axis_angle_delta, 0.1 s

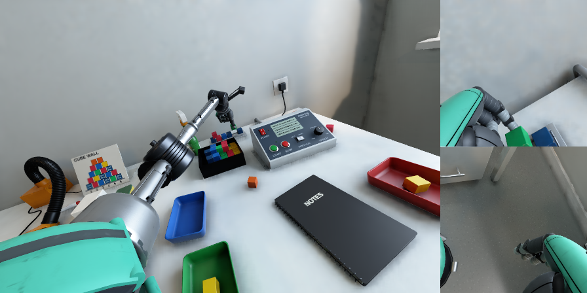R 168 -341 517, -33 0 -94, 94 0 -33, 96, tips 15 -12 123, 21 106 124, 4 106 125, -13 107 122, -28 104 102. L 736 614 811, 18 -3 -98, -56 -83 -8, 11, tips 15 -29 124, 16 -65 125, 7 -44 63, -10 -42 56, -22 -42 51. Base. Head 48 15. Camera 233 69 1117, 50 72 -48, 69 -67 -28

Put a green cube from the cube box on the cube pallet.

right position: 0.0 0.0 0.0; thumb: 0.0 0.0 0.0
left position: 0.1 0.2 -0.6; rotation: 0.75 -0.62 0.24 0.5; gripper: 0.0; thumb: 0.1 -1.1 -0.3; index: 0.1 1.1 -0.3; middle: 0.0 0.0 0.0; ring: 0.0 0.0 0.0; little: 0.0 0.0 0.0
base: 0.0 0.0 0.0
head: -0.1 0.1
